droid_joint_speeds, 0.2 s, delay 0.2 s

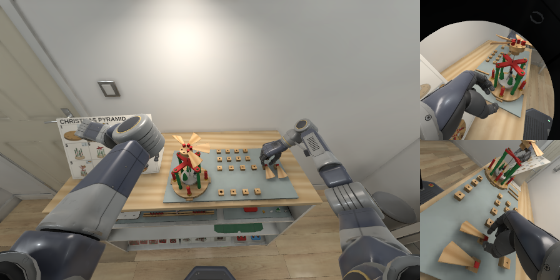R joints 37 66 -53 40 84 -97 -96, 569 -287 52, 0 0 -100, -5 100 0, 9, tips 15 30 124, 15 64 125, 6 43 74, -10 40 66, -21 39 59. L joints -3 92 108 64 -69 -116 -87, 497 255 152, -43 -44 -79, -72 70 0, 28, tips 15 -25 125, 24 -69 125, 7 -68 126, -10 -40 66, -22 -39 60. Torso joints 631. Base. Camera 119 0 619, 74 1 -67, 1 -100 0

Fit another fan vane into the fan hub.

[0.01, -0.03, 0.00, 0.02, -0.01, 0.02, 0.00, 0.96, -0.001, 0.006, -0.001, 0.000, 0.000, 0.000, 0.000, 0.000, 0.000, 0.000, 0.000, 0.000, 0.000, 0.000, 0.000, 0.00, 0.00, 0.00, 0.00, 0.00, 0.00, 0.00, 0.70, 0.000, 0.000, 0.000, 0.000, 0.000, 0.000, 0.000, 0.000, 0.000, 0.000, 0.000, 0.000, 0.000, 0.000, 0.000, 0.000, 0.000, 0.000, 0.00]
